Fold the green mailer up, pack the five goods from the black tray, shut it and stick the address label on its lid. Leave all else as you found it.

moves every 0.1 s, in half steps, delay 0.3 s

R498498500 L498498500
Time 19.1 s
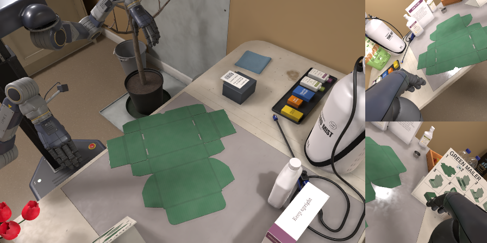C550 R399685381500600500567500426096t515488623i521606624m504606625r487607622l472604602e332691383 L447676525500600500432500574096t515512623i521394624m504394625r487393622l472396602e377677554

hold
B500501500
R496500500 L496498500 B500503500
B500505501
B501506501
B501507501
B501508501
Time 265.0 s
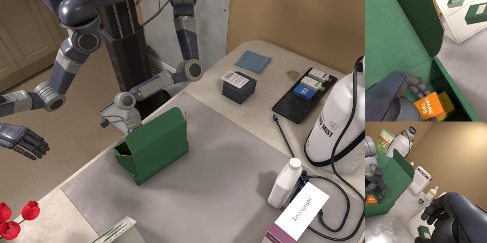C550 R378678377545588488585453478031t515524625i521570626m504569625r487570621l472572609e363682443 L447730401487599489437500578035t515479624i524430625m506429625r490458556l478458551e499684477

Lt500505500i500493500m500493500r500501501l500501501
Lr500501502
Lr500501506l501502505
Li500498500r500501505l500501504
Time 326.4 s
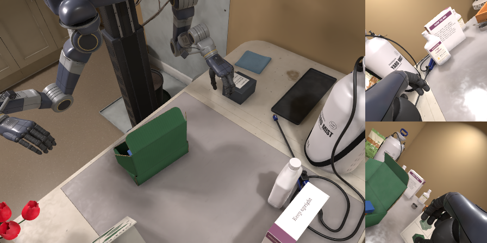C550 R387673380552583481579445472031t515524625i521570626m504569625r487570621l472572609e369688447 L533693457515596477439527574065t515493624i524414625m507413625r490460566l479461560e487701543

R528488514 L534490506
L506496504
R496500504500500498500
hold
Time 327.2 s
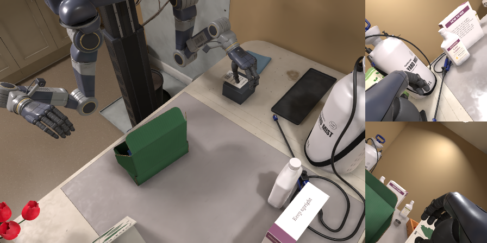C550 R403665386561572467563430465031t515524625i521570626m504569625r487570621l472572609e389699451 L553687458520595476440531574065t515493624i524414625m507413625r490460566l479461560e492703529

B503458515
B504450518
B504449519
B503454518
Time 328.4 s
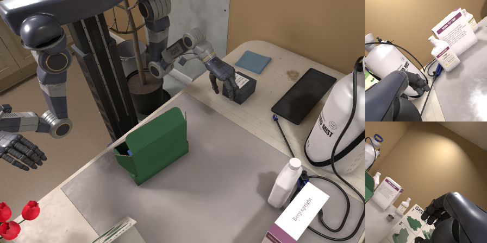C550 R390664360564572472566431471031t515524625i521570626m504569625r487570621l472572609e368699423 L532688446522595478433531568065t515493624i524414625m507413625r490460566l479461560e464703510

B478470507
B488484504
B493495501
B485499500
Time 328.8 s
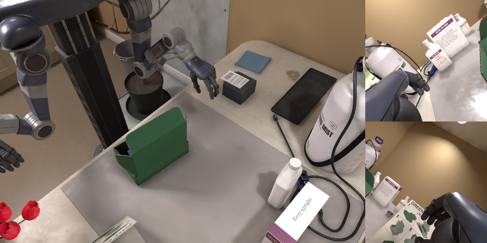C550 R371665357565571474566430473031t515524625i521570626m504569625r487570621l472572609e350698420 L511687446523595479432531566065t515493624i524414625m507413625r490460566l479461560e444703509

B470497500
B457494499
B449492499
B449492499
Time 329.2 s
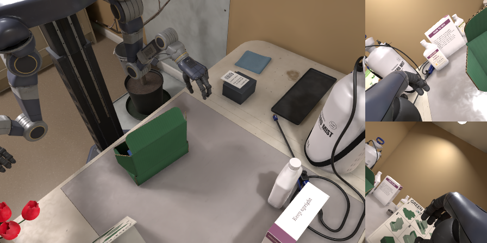C550 R368665358564572475567431473031t515524625i521570626m504569625r487570621l472572609e344699421 L507688448522595479431530566065t515493624i524414625m507413625r490460566l479461560e437703511

B455494500
B467496500
B483498500
hold
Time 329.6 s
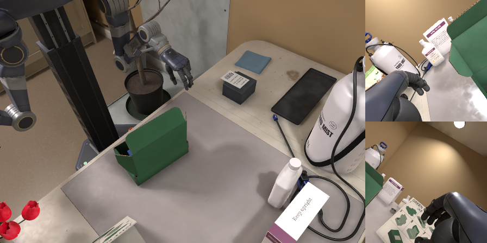C550 R347664372565571474566430473031t515524625i521570626m504569625r487570621l472572609e327698434 L488686462523595479432531566065t515493624i524414625m507413625r490460566l479461560e420703524

hold
hold
hold
hold
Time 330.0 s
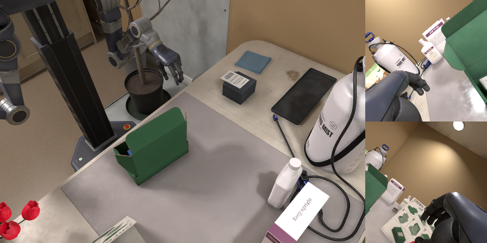C550 R341664378565572474566430473031t515524625i521570626m504569625r487570621l472572609e319698440 L481687467523595479432531566065t515493624i524414625m507413625r490460566l479461560e413703529

hold
hold
hold
hold
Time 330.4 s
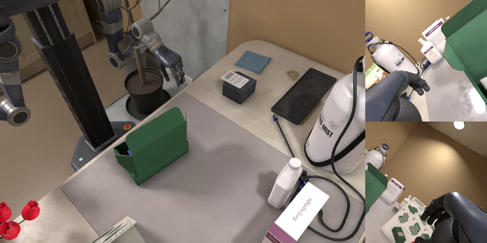C550 R342665377565572474567430473031t515524625i521570626m504569625r487570621l472572609e320698439 L482687466523595479431531566065t515493624i524414625m507413625r490460566l479461560e413703529

hold
Lt500501500i499498500
Lt500505501i499493501m499496501r500500503l500500501
Lt500512500i498487500m498490500r499500526l502504514
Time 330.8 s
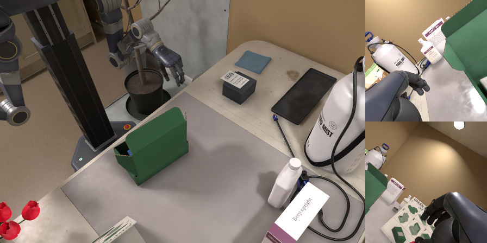C550 R342665377565572474567431473031t515524625i521570626m504569625r487570621l472572609e320698439 L482687466522595479431531566065t515493624i524414625m507413625r490460566l479461560e413703529

Lt500516499i498487500m498484500r496468553l498488540
Lt500514498i498488498m498485499r496440551l493456546
Lr498440529l490436529
Ll494450506
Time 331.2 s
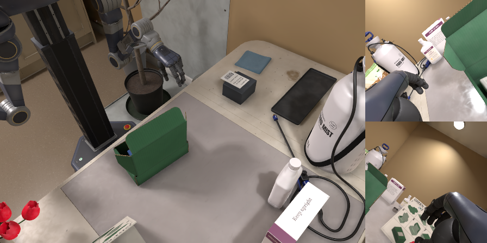C550 R342665377565572474567430473031t515524625i521570626m504569625r487570621l472572609e320698439 L482687466523595479431531566081t515501625i523404626m505407626r490463581l480464568e413703529

Lr501485498l499474494
Ri500499500 Lt500497501i500501500m500502500l501496498
R528502506502496506500t500492500i500508500m500508500r500508500l501509500 L504496496500510502500t500486501i500509501m500510500r500508499l501511504
R572506510506490516500t500486500i500514500m500515500r500513500l501514500 L510488486502524506500t500489501i500513501m500513500
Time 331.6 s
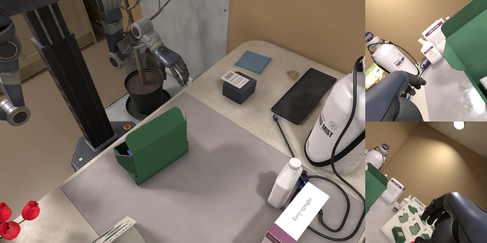C550 R342665377565572474567430473031t515524625i521570626m504569625r487570621l472572609e320698439 L482687466522595479431531566096t515512623i521394624m504394625r487401623l471404606e413703529

R602510512510486522500r500513500 L516486480504532506500t500487500i500514500m500513500r500511500
R610512512510486522500l500507500 L518486478506536506500t500489500i500512500m500513500r500511500
R608512512510486522500 L516484480504536508500t500494500i500502500m500502500r500505500l500498500
R604510514510486522500 L512482480504536508500t501481499i500509500m500506500r500506500l500501500
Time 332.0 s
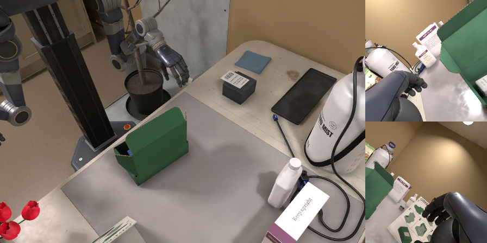C550 R352666378560578480573437474049t515515625i521579626m504579626r487579621l473582609e321699439 L483686464518596478439528574080t515501624i521405625m504405625r487406622l472412609e417703524

R600510514510486522500 L512482480504536506500t500497500i500502500m500501500
R596512514508486522500e496480448 L516480478504536506500t501486499i500510500m500506500
R598512516508486522500 L518480474504534508500t500506500i500499500m500502500
R602512518510486522500 L516482472504534508500i500499500
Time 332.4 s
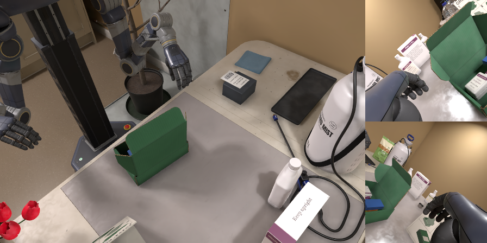C550 R375669381547588493586453479059t515510625i521584626m504584626r487584621l473586609e322698433 L486683459506597478461522589057t515487624i521415625m504413625r487414622l472413610e431700512

R604510518510486522500 L516482470504536508500
R602510514510486522500 L516482468504536508500
R602508504510486520500 L518480462504534508500
R602502494510488516500 L520478452504534508500e564450484
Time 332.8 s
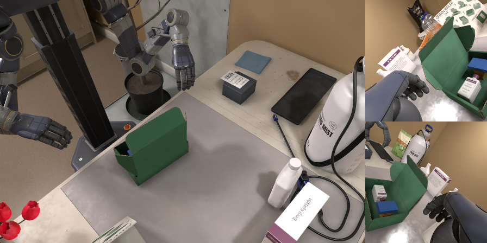C550 R397673384530595505595470486059t515510625i521584626m504584626r487584621l473586609e323692420 L489679453495598481485518597057t515488624i521417625m504416625r487415622l472414609e445693503

R598496478510490512500 L524478438506530510500e570442492
R594492460510492508500 L530480424506524510500e560430476
R590488450510494504500 L528482410506518510500
R586486444510494502500 L526484402506510510500
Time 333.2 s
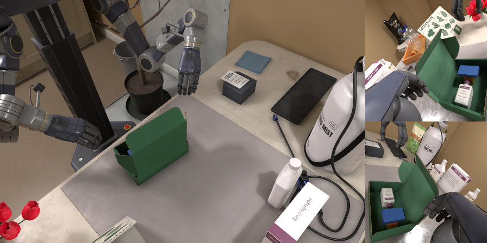C550 R419674384515598515599486494059t515510625i521584626m504584626r487584621l473586609e334682403 L493674443484598488511513598059t515490624i521416625m504416625r487416622l472414609e458683498

R578500454508494502500 L520500408504506508500
R568522472506496500500 L510522418502504506500
R548546490504498500500 L496546440
R528562506e512516512 L482562468
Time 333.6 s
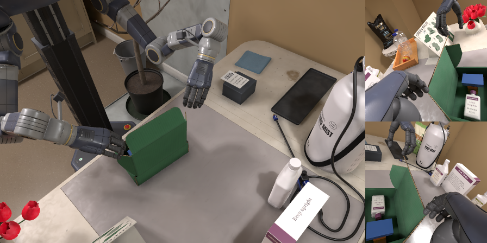C550 R439672374509597523600491499059t515510625i521584626m504584626r487584621l473586609e349668392 L500671423475597496522509597059t515490624i521416625m504416625r487416622l472414609e469666490

R516566512500502498500e500526516 L478568486
R510562508e500526516 L484564492
R506544506 L490546496500500500500
R502520502 L496522500
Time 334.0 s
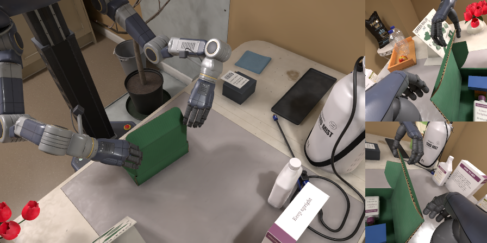C550 R449684373508596526600492501059t515510625i521584626m504584626r487584621l473586609e357666392 L498682412472596498523509597059t515490624i521416625m504416625r487416622l472414609e468661485

hold
hold
hold
hold
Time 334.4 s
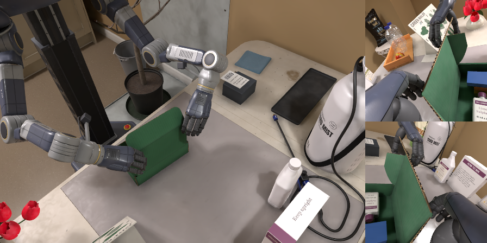C550 R450692373508596526600491500059t515510625i521584626m504584626r487584621l473586609e357670394 L497690411472596498523509597059t515490624i521416625m504416625r487416622l472414609e466666485

L498498502
R498498502 L496496502
R498496502
hold
hold
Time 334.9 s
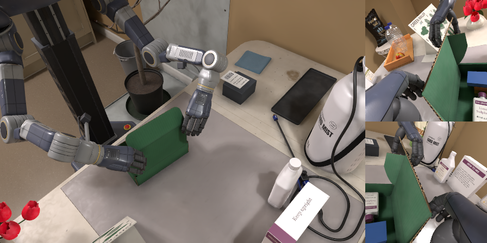C550 R450692373509596526600491500059t515510625i521584626m504584626r487584621l473586609e357670394 L497690411473596498523509597059t515490624i521416625m504416625r487416622l472414609e466666485

hold
R496498512498514496500 L488500508496484500500
R496498524498528492500 L476498512492470500500
R496498536500528488500 L466498514488472502500
R498500540498520486500 L462500512486480502500
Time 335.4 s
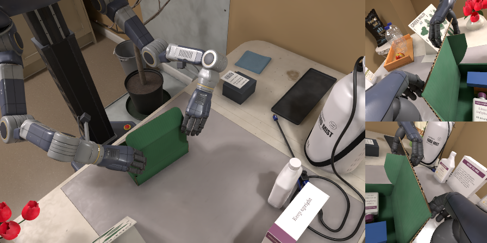C550 R450691373509596526600491500059t515510625i521584626m504584626r487584621l473586609e357670394 L497690411473596498523509597059t515490624i521416625m504416625r487416622l472414609e465666485

R496502540498510484500 L462506512484488502500
R492504538498502480500 L462508516480498502500
R484508540496496476500t502500500 L464510524476504502500
R480508540494492474500 L468512528474506502500t502499501
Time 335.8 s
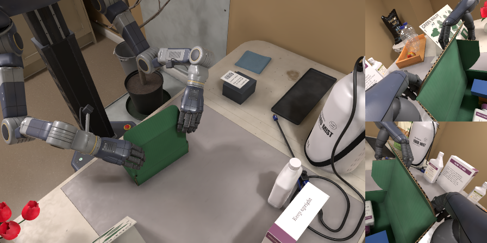C550 R450691379521595522597483482059t514510625i521584626m504584626r487584621l473586609e350680401 L491690413474595484504517598059t514491624i521416625m504416625r487416622l472414609e456680491

R486504526t503501500 L480508520484506500500
R494502510500498494500
Li500501500
Lt501497500i500502500m500501500r500506500l500505500
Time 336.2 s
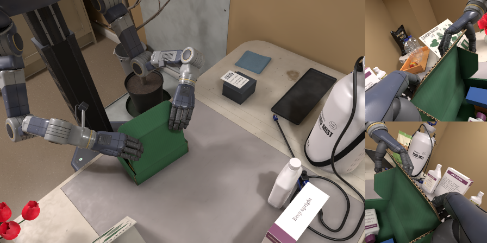C550 R447692387537591519593466484060t513509624i521584626m504584626r487584621l473586609e344690412 L483692417472591468504534594060t514491624i521416625m504416625r487416622l472414609e447690498

Rt502502500 Lt500491499i500505500m500502500
R498500506 L496500504498500500500t501486499i500507500m500504500
R484508518498496492500 L486508518490506502500i500508500r500501500
R470516532498492484500 L476516534482512502500t501492500m500504500r500503500l500503500
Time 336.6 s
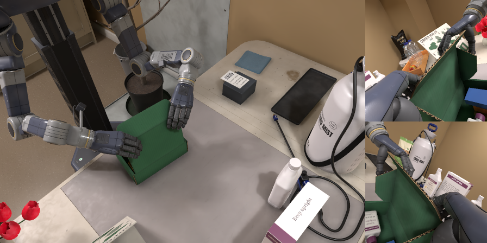C550 R447693388539590520592463485060t515509624i521584626m504584626r487584621l473586609e343691414 L483692417472590467506536593060t515491625i521416625m504416625r487417622l472415609e446690499

R464520536498490480500 L472522542478514502500t500497500m500503500r500505500l500505500
R464524534498488478500 L472528540478516502500t499500500
R470530530498484478500 L476536536478520504500t500501500i500505500
R474536526500478478500 L480540532480522506500t500501500i500504500
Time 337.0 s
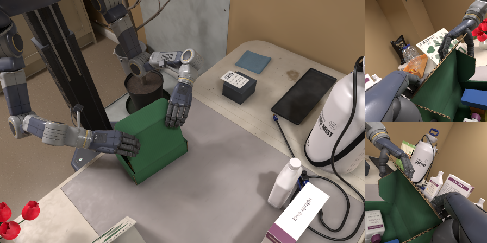C550 R444695392544588520590458488060t515510624i521584626m504584626r487584621l473586609e340695420 L480694420470587462509542590048t515483624i521418625m504420625r487421622l472419609e444693502

R478538520502474480500 L484542524482526506500t500501500m500499500
R482534516502472484500 L488538518486528504500i500503500
R490520510500482492500 L492522510492520502500t501501500
L496508504
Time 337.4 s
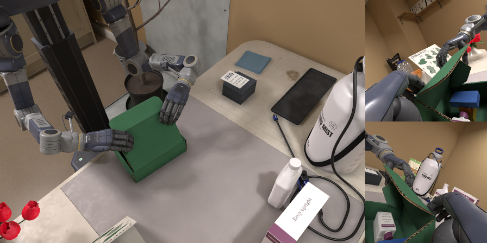C550 R438701399555579525582443499060t515509624i521584626m504584626r487584621l473586609e337700434 L475700428461579453520557580049t514485624i521419626m504422625r487426622l472424609e439697507

R498500502500498500500
Li500502500
Rt500502500
R498494500e494496492 L496500500502500498500
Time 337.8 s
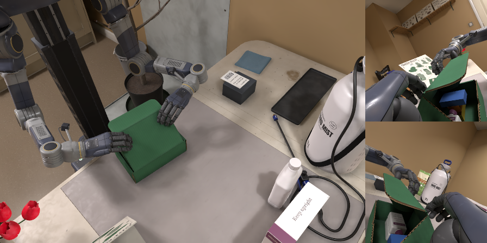C550 R435706401557575533577437510060t516509624i521584626m504584626r487584621l473586609e337700434 L473705430453575453529563572052t514487624i521419626m504421625r487426622l472424609e441696507

R492476492 L496496500510498490500
R484458482500502502500 L494492502520498482500
R484456484496506510500t500501500 L492490500524498478500
R484460490494510520500t499499500 L492490500526498476500
